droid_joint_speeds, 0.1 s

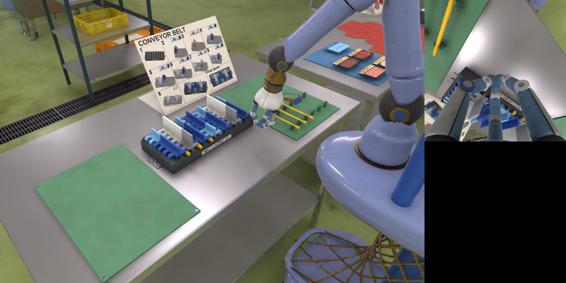R joints -17 13 12 128 -17 32 -59, 408 158 78, 18 -2 -98, -19 98 -6, 0, tips 0 -7 146, 6 3 147, -6 3 146. Torso joints 530. Base. Camera -133 914 725, 56 -54 -62, -69 -72 0

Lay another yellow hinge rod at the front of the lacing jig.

[0.57, -0.08, -0.10, 0.07, 0.46, 0.18, -0.61, 0.97, 0.000, 0.030, -0.008, -0.016, -0.002, 0.001, 0.016, -0.002, 0.001, 0.000, 0.000, 0.000, 0.00]
